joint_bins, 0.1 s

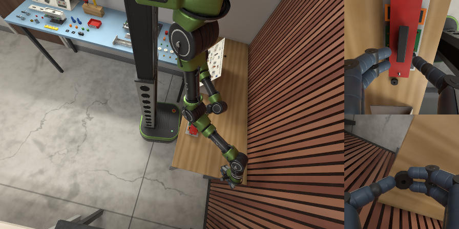R joints 43 14 74 -21 -53 -147, 450 -605 129, 0 0 -100, -36 93 0, 16, tips 0 -16 128, 12 17 130, -12 17 130. L joints -60 26 54 30 -105 51, 278 -223 113, 0 0 -100, -98 18 0, 32, tips 0 25 146, 12 -24 147, -12 -24 147. Torso joints 838. Base. Camera 16 -640 1069, 7 40 -91, 99 8 11

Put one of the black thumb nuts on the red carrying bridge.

129 126 131 129 127 126 2 128 128 128 128 128 128 128 128 128 127 126 131 128 127 130 65 128 128 128 128 128 128 128 128 128 128 120 128 128
